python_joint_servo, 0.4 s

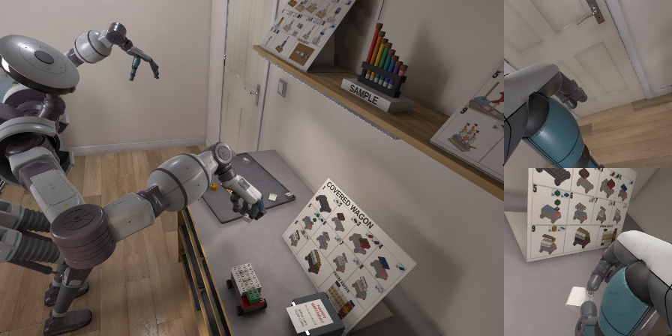R joints 140 79 -98 107 54 -91 84, 715 -593 145, 5 -5 -100, 53 -84 7, 8, tips 24 38 133, 27 77 136, 9 56 79. L joints 133 85 -62 118 82 -94 40, 600 481 329, 0 0 -100, -98 -18 0, 119, tips 21 14 152, 30 -130 154, 6 -130 154. Torso joints 282. Camera 269 -1279 866, 46 71 -53, 87 -47 11
right.servo_j([2.451, 1.378, -1.708, 1.876, 0.939, -1.588, 1.471])
right.gripper.move(0.008)
right.move_thumb(0.024, 0.038, 0.133)
right.move_index(0.027, 0.077, 0.136)
right.move_middle(0.009, 0.056, 0.079)
left.servo_j([2.330, 1.487, -1.076, 2.058, 1.439, -1.635, 0.699])
left.gripper.move(0.119)
left.move_thumb(0.021, 0.014, 0.152)
left.move_index(0.030, -0.130, 0.154)
left.move_middle(0.006, -0.130, 0.154)
torso.move(0.282)

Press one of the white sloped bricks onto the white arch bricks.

right.servo_j([2.461, 1.393, -1.708, 1.824, 0.926, -1.757, 1.623])
right.gripper.move(0.000)
right.move_thumb(0.025, 0.044, 0.131)
right.move_index(0.028, 0.072, 0.133)
left.servo_j([2.331, 1.486, -1.076, 2.057, 1.439, -1.637, 0.699])
